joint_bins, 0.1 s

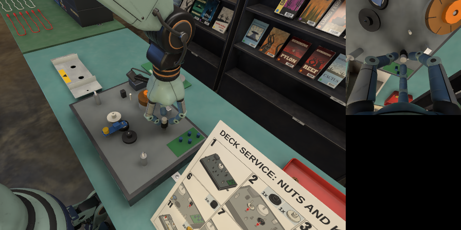R joints 6 3 118 2 48 -3, 372 -42 902, 0 0 -100, 100 -7 0, 26, tips 0 -21 146, 19 11 146, -18 10 146. Torso joints 155. Base. Camera 138 -286 1295, 49 45 -75, 72 -69 6

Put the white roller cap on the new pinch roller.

128 129 129 128 126 128 47 128 128 128 128 128 128 128 128 128 128 128 128 128
